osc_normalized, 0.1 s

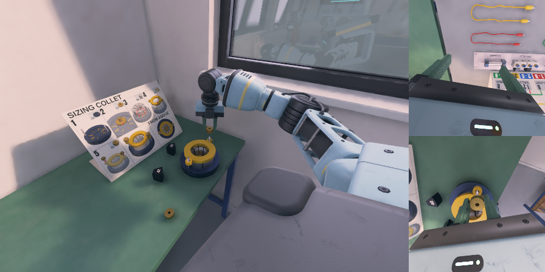R 540 -475 142, 0 0 -100, -76 -65 0, 31. L 408 581 306, 0 0 -100, 0 100 0, 110. Base. Head -45 38. Camera 158 -61 541, 56 -56 -62, -71 -71 0

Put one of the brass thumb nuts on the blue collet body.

[0.000, 0.000, -0.019, 0.000, 0.000, 0.000, 1.00, 0.000, 0.000, 0.000, 0.000, 0.000, 0.000, -1.00, 0.000, 0.000, 0.000, 0.000, 0.000]
